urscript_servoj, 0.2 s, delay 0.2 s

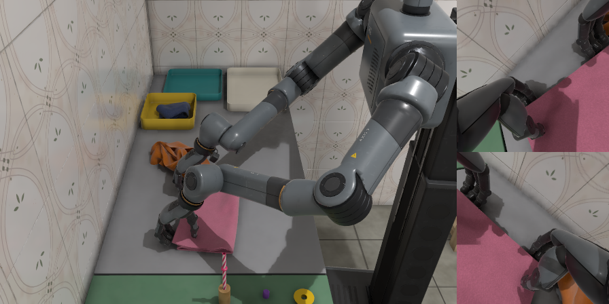R joints 42 7 -59 66 17 -67 61, 593 56 848, -19 -1 -98, 98 5 -19, 47, tips 17 15 124, 26 79 125, 6 79 124, -15 79 121. L joints 32 52 -57 89 38 -51 48, 596 249 848, -18 1 -98, -98 5 18, 48, tips 17 -14 124, 26 -79 125, 6 -79 125, -16 -80 121. Torso joints 769. Base. Camera 380 1099 1734, 8 -81 -58, -99 -10 0
servoj([0.7317, 0.1288, -1.0289, 1.1474, 0.3013, -1.1781, 1.0573]) # right
rq_move(129) # right
set_thumb([0.017, 0.015, 0.124]) # right
set_index([0.026, 0.079, 0.125]) # right
set_middle([0.006, 0.079, 0.124]) # right
set_ring([-0.015, 0.079, 0.121]) # right
servoj([0.5556, 0.9014, -0.9944, 1.5611, 0.6581, -0.8968, 0.8353]) # left
rq_move(127) # left
set_thumb([0.017, -0.014, 0.124]) # left
set_index([0.026, -0.079, 0.125]) # left
set_middle([0.006, -0.079, 0.125]) # left
set_ring([-0.016, -0.080, 0.121]) # left
set_torso([0.769])
set_base([0.000, 0.000, 0.0000])

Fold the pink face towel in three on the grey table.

servoj([0.7315, 0.1399, -1.0481, 1.1585, 0.3000, -1.1731, 1.0805]) # right
rq_move(154) # right
set_thumb([0.017, 0.020, 0.124]) # right
set_index([0.026, 0.074, 0.125]) # right
set_middle([0.006, 0.074, 0.124]) # right
set_ring([-0.015, 0.074, 0.121]) # right
servoj([0.5424, 0.9017, -0.9921, 1.5691, 0.6302, -0.8925, 0.8580]) # left
rq_move(152) # left
set_thumb([0.017, -0.019, 0.124]) # left
set_index([0.026, -0.074, 0.125]) # left
set_middle([0.006, -0.074, 0.125]) # left
set_ring([-0.016, -0.075, 0.121]) # left
set_torso([0.770])
